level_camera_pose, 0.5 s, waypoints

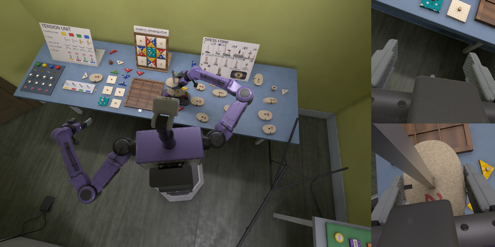R -85 1114 741, -70 70 12, 18 0 98, 82. L -664 1083 439, 0 71 71, 100 0 0, 94. Base. Camera 1331, -1 93 36, 100 1 0
R479778435430570512518500598082 L334771360500571571600500500094 B500500500

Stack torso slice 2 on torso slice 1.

R479801435430570513518500598072
